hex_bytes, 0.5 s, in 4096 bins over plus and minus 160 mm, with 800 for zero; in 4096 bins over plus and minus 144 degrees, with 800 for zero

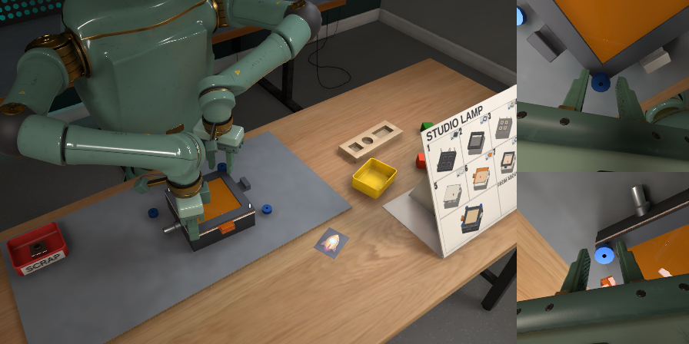R -147 741 613, 0 100 0, -29 0 96, 37. L -97 741 808, -1 100 0, -94 -1 33, 37. Base. Camera 828, 0 69 73, 100 1 0

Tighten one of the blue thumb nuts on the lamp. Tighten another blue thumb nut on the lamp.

8078068098037FE476A987FE808805800802479A99800800800
